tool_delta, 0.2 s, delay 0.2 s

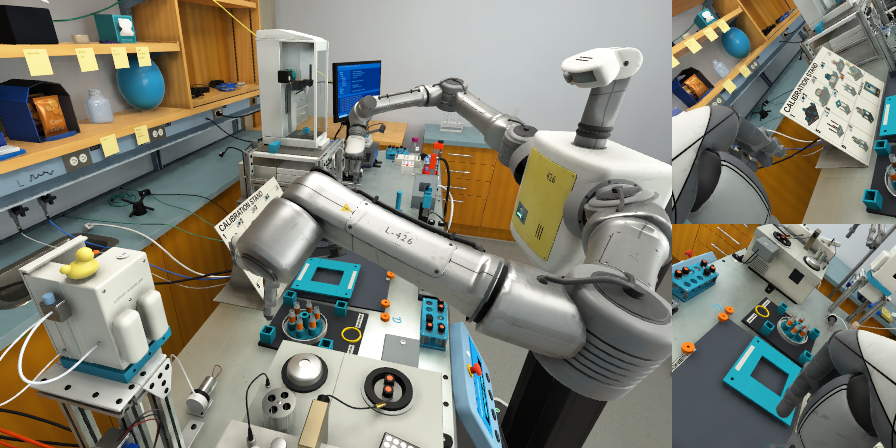R 88 451 1237, 0 100 0, -23 0 -97, 14, tips 15 29 134, 17 72 136, 7 47 80, -11 43 71. L -117 380 504, -12 96 24, 44 26 -86, 104, tips 9 10 133, 25 -112 135, 6 -113 135, -11 -113 131. Base. Camera 731, 1 46 89, 100 -3 0

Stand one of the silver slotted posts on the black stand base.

R502499499500500500501t500500500i500500500m500500500r500500500 L502501499t500500500i500500500m500500500 B518500500
